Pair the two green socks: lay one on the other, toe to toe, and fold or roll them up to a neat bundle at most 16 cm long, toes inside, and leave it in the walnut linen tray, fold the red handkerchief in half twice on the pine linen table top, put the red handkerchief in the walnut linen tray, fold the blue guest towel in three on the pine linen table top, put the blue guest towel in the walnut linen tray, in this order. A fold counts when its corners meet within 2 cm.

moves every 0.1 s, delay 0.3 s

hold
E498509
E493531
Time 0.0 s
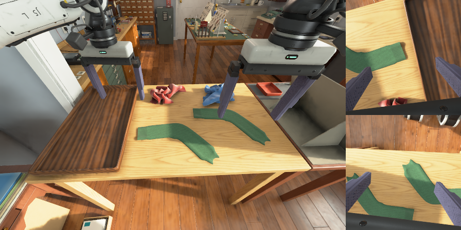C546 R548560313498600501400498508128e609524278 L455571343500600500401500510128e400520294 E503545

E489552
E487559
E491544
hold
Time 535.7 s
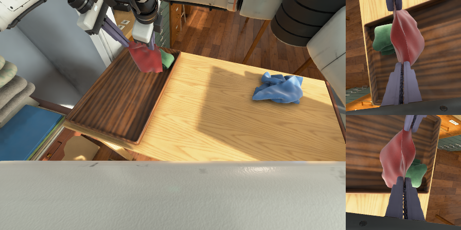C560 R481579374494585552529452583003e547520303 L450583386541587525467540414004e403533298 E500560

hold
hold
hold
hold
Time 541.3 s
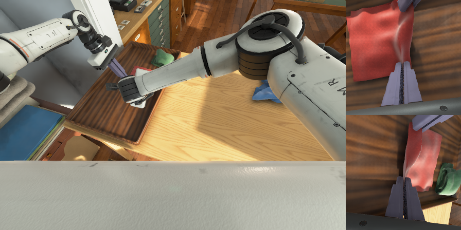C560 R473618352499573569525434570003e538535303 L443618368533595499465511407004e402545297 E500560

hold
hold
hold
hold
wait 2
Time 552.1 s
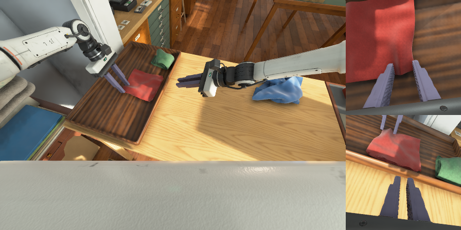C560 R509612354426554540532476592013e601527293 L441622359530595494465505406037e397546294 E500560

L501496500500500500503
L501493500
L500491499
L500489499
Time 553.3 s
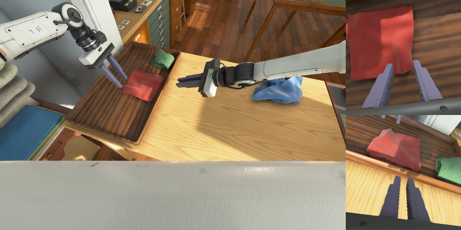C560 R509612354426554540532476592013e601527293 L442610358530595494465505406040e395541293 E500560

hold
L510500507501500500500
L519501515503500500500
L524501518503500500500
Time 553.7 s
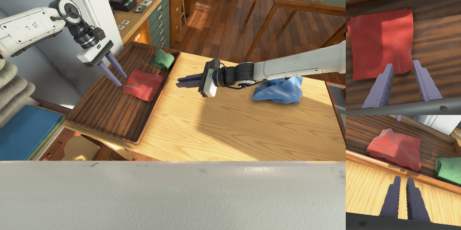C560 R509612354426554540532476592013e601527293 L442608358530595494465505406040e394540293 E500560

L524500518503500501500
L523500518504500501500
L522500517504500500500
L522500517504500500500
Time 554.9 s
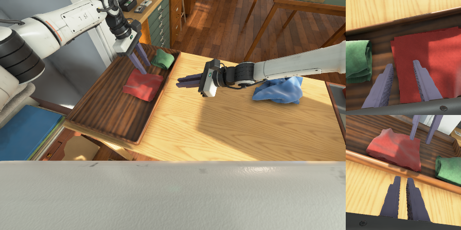C560 R509612354426554540532476592013e601527293 L469608378529595505465516408040e423540305 E500560

hold
L500500501
hold
R501500500500500499500 L500500500
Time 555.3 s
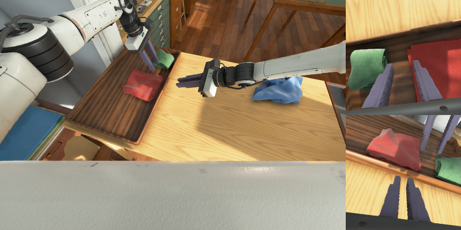C560 R509612354426554540532476592013e601527293 L478608383529595510464520409040e436540306 E500560

R504498499500502494500 L499495497
R507495498500504488500 L498490494
R510492497500505485500 L496487491
R512491496501506484500 L496486489
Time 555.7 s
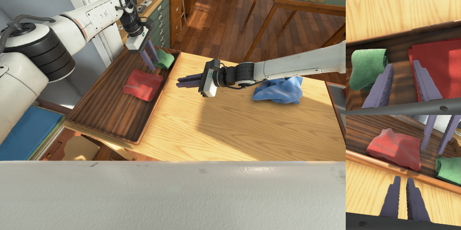C560 R509612354426554540532475592013e601527293 L478608384529595510464520409040e436540306 E500560

R514490495501506484500e500483496 L496486489
R515489494500505484500e498483497 L496487489499500499505
R515489494500505484500e497485498 L497489489498501497500
R516490493500505484500e496488499 L499490489498502495503
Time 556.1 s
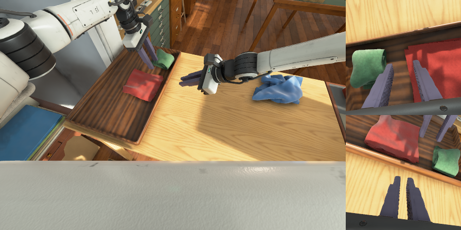C560 R513608353442568546533468589013e601519291 L477603380528595510465520409040e427538305 E500560

R518491493501505484500e496491500 L500491488497503494500
R520492493501504484504e497493500 L501490487497503494500
R522493494499499487500 L502491486497503494500
R524495494497493489508e508493492 L504492484497503494503
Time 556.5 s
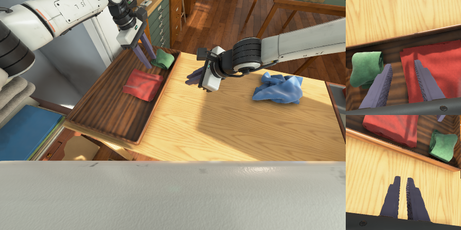C560 R520602350463579550531460586013e601513290 L475598376532594509464520409045e419536304 E500560

R528496496497490489500e514498489 L504492483497503494500
R533497497497490489511e518503487 L505492483497503495505
R538496498497490490500 L506492483497503495500
R543496499497490490503 L507492482497503494505
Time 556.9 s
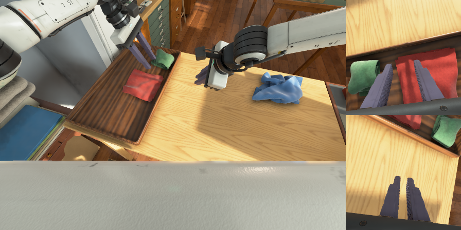C560 R529599347479585549521455587014e602510288 L476594369541591503462520410043e413537302 E500560

R546496500497489489500e521504481 L507493482497503494500
R549497500497489489504 L507492482497503494500e490499496
R552498502497490489500 L508492482497503494500
R554498503497490489504 L509492482497503494503
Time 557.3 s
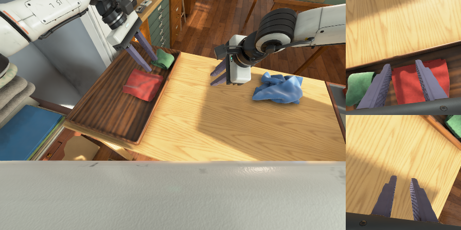C560 R545596346486589542501457590028e610510281 L478590362548588498460520411049e407537300 E500560

R555497504497489489500e518511482 L509494482497503494500
R557496503497489489504 L508494483497504494500
R556498503497490489500 L508493484497504494500
R554498503498490489504 L509494484497503494503
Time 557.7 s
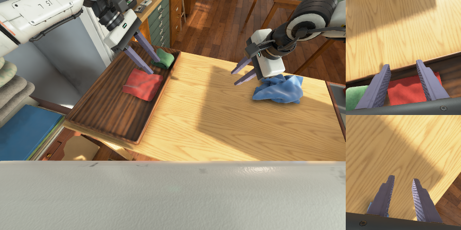C560 R567594347494593537480463591036e619512272 L481586354555583492458520412052e403537298 E500560

R552497504498490489500 L508494484497503494500
R551497505497490489503 L508495484497503494500
R548497505497490489500 L507495486497503494500
R545498504497490489504 L507495488497503495503
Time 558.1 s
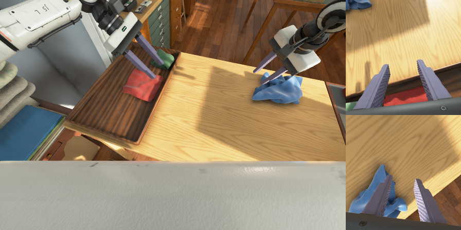C560 R591593349503595532460471587044e625517265 L485584347562577486455520413055e400540296 E500560

R542498503498490489500 L506495488497503495500
R537499503498489489504 L506496488497503494500
R531498502497489489500 L504496490497503494500
R524497502497491490500 L503496492497503494500
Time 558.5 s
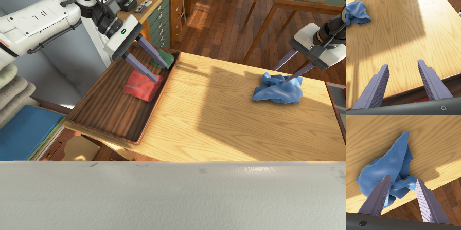C560 R612591351513595529443483581051e627519262 L487582341567571480453520414058e398542295 E500560

R514498501499495493500 L502497495
R505499501500498497500 L501499498500500499505
hold
R499500500
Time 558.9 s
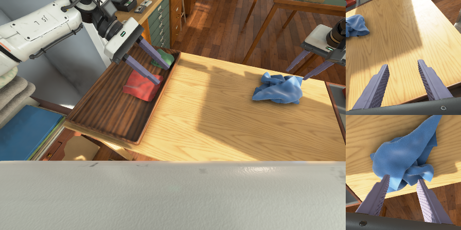C560 R625590352523593528430496571055e627519262 L489580337572564474451521415058e398545294 E500560

hold
L500500500500500500497
hold
hold
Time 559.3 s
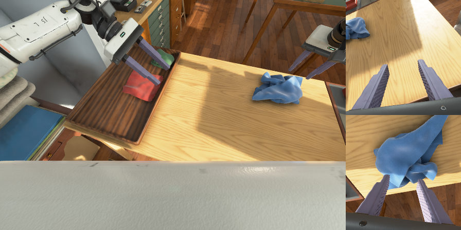C560 R626590353525593529428498570055e627519261 L490580336573563474451521415064e397545294 E500560

R505505504500496500504
R511510507501493500500e503511498
R517514509501492499500
R520516510501491499500
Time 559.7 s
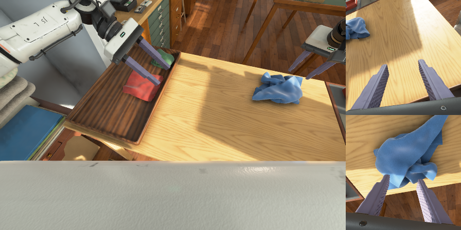C560 R626590353524593529428497569055e627519261 L490580336573563474451521415061e397545294 E500560

R520516511501491499505
R518517510502492499500
R515517509502492499500
R512516508501492499500
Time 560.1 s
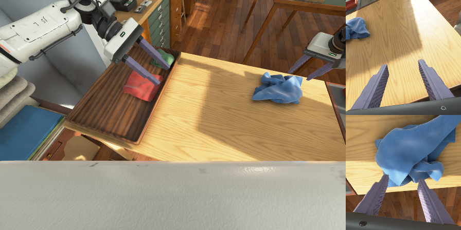C560 R634596357521592533419498559060e628523261 L490580336573563474451521415061e397545294 E500560

R507515508
R504514507500498500500
R502514506500499500503
R503514506501500500500
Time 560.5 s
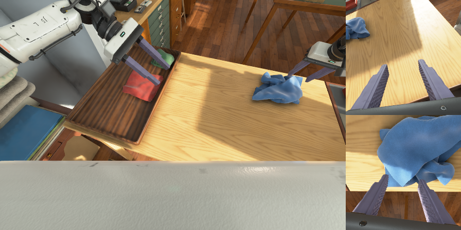C560 R639603361518591536413498549060e628526263 L489580336573564474451521415061e397545294 E500560

R503513505
R502512504
R502511503500500500495
R503509502
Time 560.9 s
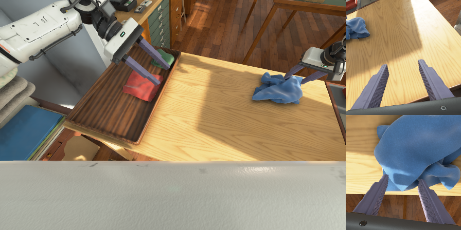C560 R641610364518591537413497549063e626529266 L489580336573564474451521415061e397545294 E500560

R501505501
R500501501
hold
R500500500500500500490
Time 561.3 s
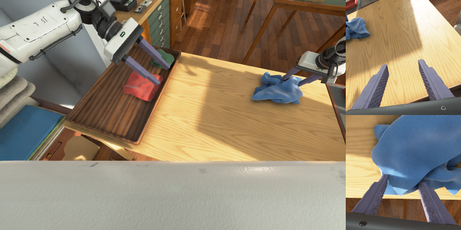C560 R642614365518591537413497549058e625531268 L489580336573564474451521415061e397545294 E500560

R500500500500500500490
hold
hold
R501501500500500500493
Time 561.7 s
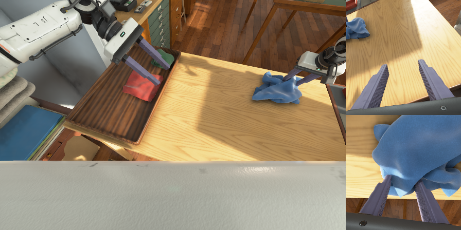C560 R642614365518591537413497549048e625531269 L490580336573563474451521415061e397545294 E500560

hold
R500501501
hold
hold
R500500500500500500490
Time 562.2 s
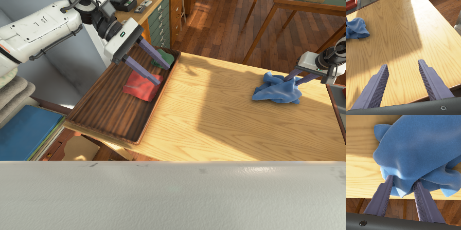C560 R642614365518591537413497549041e625531269 L490580336573563474451521415061e397545294 E500560

R500500500500500500490
hold
hold
R500501500500500500493
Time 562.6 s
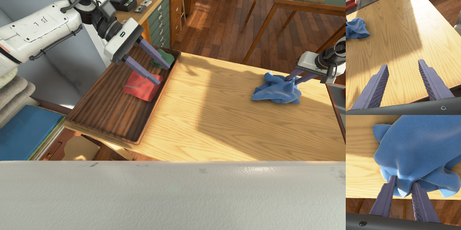C560 R642614365518591537413497549031e624531269 L490580336573563474451521415061e397545294 E500560

hold
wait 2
R500500500500500500491
hold
R500501500
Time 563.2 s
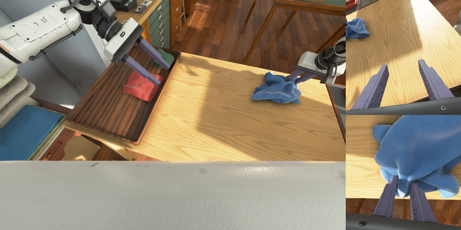C560 R642614365517591537413497549024e624531269 L490580336573563474451521415061e397545294 E500560

hold
R500501500500500500493
hold
R501501500500500500495
R501501500500500500495
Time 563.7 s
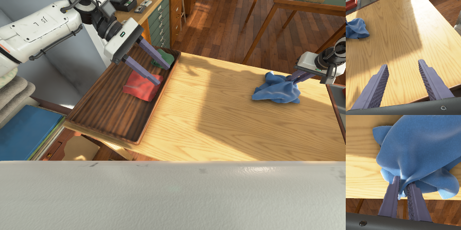C560 R642615365518591537413497549009e624531269 L490580336573563474451521415061e397545294 E500560

hold
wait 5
R498492498
R496484495
R495480494
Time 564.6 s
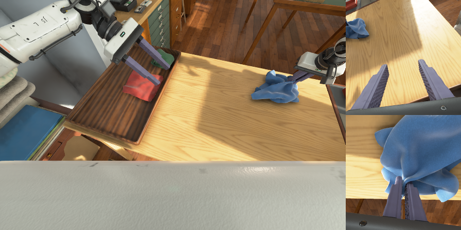C560 R642615365517591537413497548007e624531269 L490580336573563474451521415061e397545294 E500560

R495481493
R495481493
R495481493
R495481493
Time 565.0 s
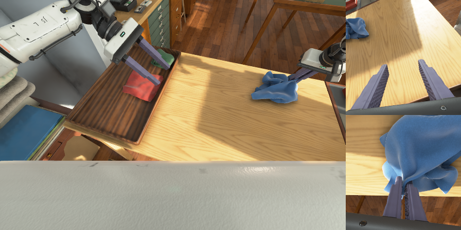C560 R641609363518591537413497548007e626529266 L489580336573563474451521415061e397545294 E500560

R495482493
R494481493e503492493
R494482494
R497489496
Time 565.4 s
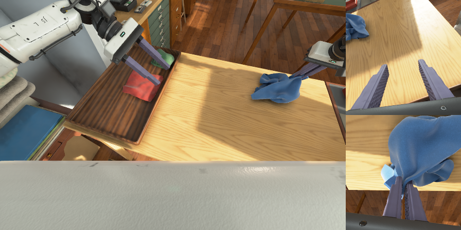C560 R638601360518591538413497549007e628527261 L489580336573563474451521415061e397545294 E500560

hold
hold
hold
hold
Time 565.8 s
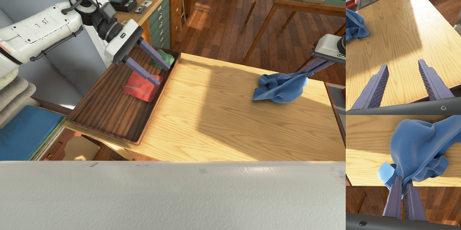C560 R636595358518591537413497549007e630525258 L490581336573563474451521415061e397546294 E500560

hold
hold
hold
hold
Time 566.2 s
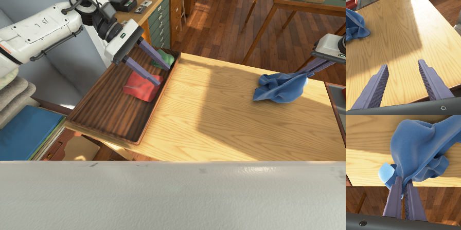C560 R636595358517591537413497549007e630525258 L490581336573563474451521415061e397546294 E500560

R494494498500503503500
R488487496501506506500
R485482495501507507500
R484481493501507508500
R482480493501507508500
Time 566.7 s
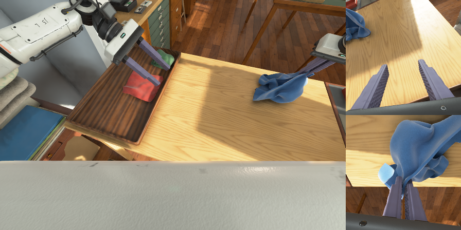C560 R635594357516591537413495550007e630525258 L489581336573563474451521415061e397546294 E500560

R481479493501508508500
R480478492501508508500
R479477491501507508500
R478476491502507509500
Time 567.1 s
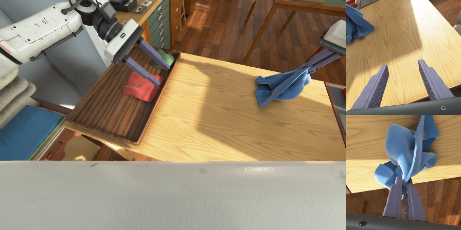C560 R629586355510592538420485558007e631524255 L489581336573563474451521415061e397546294 E500560

R477476492502507509500
R477476492501507508500
R477477491501507508500
R476477491501507508500
